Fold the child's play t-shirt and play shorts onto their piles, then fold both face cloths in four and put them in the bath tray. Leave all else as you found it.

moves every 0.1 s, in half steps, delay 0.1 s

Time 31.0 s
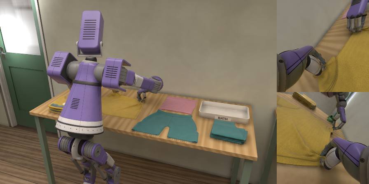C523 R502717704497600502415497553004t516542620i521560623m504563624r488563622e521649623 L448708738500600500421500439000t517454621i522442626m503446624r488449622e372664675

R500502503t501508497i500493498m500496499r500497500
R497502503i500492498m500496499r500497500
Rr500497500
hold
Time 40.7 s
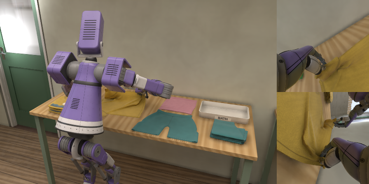C523 R505700702530569566409500541001t516542623i521558625m504558625r488552622e537646594 L437693717500600499476499403000t516452621i523442626m503447625r488451622e365671667

R509520526475502511500e490480553
R509520526474502512500e485492553
R508522525471500512500
R505524522471500512500
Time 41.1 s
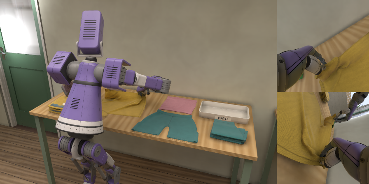C523 R506705707523582551409500541001t516542623i521558625m504558625r488552622e535642605 L437693717500600499476499403000t516452621i523442626m503447625r488451622e365671667

R505520522474502512500
R507520520474502512500
R507518518475504514500
R506518513476504512500
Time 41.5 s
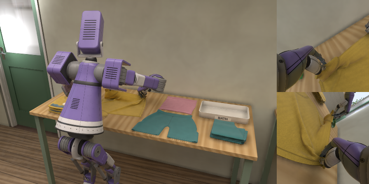C523 R507710711515593533409500542001t516542623i521558625m504558625r488552622e529644616 L437693717500600499476499403000t516452621i523442626m503447625r488451622e365671667

R506518510479502510500
R505514509482502507500
R505512509482504507500
R505512506487504506500
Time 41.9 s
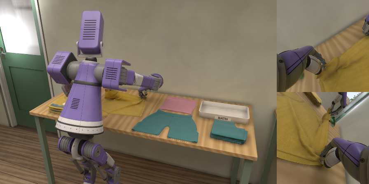C523 R507713713507598518410498543001t516542622i522558625m504558625r488552622e521645626 L437693717500600499476499403000t516452621i523442626m503447625r488451622e365671667

R508510501491502502500t500509496i499491496m500495498r500502500
R512508495t499499500i499497499m500499500r500506500
R515506495t499487502i500507500m500507500r500514500
R517504496t499491502i500502500m500502500r500507500
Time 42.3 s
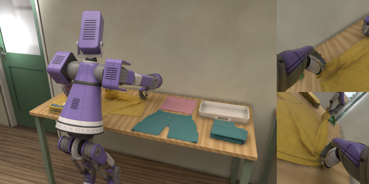C523 R508715712505599513410498544003t516541622i521560626m504559626r488556622e516645631 L437693717500600499476499403000t516452621i523442626m503447625r488451622e365671667

R513498497t499487502i500508500m500507500r500508500
R507498496t500496500i500502500m500501500r500501500
R504496499t500492500i500507500m500506500r500507500
R500494500t500499500i500501500m500501500r500502500
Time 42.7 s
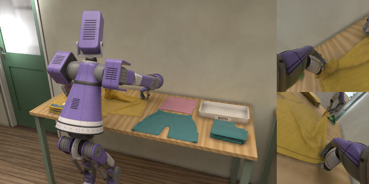C523 R511715712505599513410499544020t515529624i521565625m504565625r488565622e517645630 L437693718500600499476499403000t516452621i523442626m503447625r488451622e365671667

R500488500498506501500t500494500i500506500m500506500r500506500
R501484502496514501500t500498500i500501500m500502500r500502500
R501482502494520502500t500493500i500507500m500507500r500507500
R500482503494524502500t500498500i500501500m500502500r500502500
